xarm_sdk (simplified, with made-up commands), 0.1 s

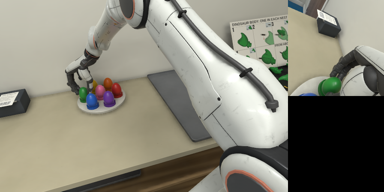R 852 22 66, 4 -2 -100, 82 57 2, 38, tips 21 35 177, 34 94 179, 9 94 178, -14 61 79, -32 59 72. Base. Camera 42 215 521, 70 -47 -55, -59 -81 -6
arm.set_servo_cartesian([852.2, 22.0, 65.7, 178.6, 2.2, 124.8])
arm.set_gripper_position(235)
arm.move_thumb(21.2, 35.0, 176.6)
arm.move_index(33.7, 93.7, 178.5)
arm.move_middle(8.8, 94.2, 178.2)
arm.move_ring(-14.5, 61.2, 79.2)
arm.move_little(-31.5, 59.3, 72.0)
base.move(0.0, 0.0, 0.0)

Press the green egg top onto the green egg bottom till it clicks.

arm.set_servo_cartesian([851.9, 22.0, 64.3, 178.6, 2.1, 124.8])
arm.set_gripper_position(142)
arm.move_thumb(23.2, 45.0, 174.6)
arm.move_index(32.7, 86.8, 176.5)
arm.move_middle(8.8, 90.2, 176.2)
arm.move_ring(-14.7, 61.5, 78.8)
arm.move_little(-31.0, 59.2, 72.0)
